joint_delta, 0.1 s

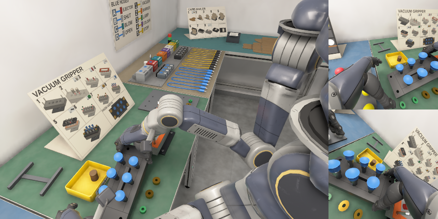R joints -66 23 35 98 -30 -81 18, 467 13 896, 2 -4 -100, 100 9 2, 92, tips 15 -7 125, 21 100 126, 5 99 126, -12 99 122, -28 96 107. L joints -37 27 85 104 24 -100 -28, 453 226 901, 4 -60 -80, -100 -6 0, 96, tips 15 19 119, 21 -113 121, 4 -114 122, -13 -114 118, -28 -111 98. Torso joints 613. Base. Camera 194 401 1411, 32 -75 -57, -92 -40 0

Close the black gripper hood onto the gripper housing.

R500502499499497497500485t502550499i499471503m501481499r501491501 L479495512502501512504500t500500500i500500500m500500500r500500500l500500500 B500500500
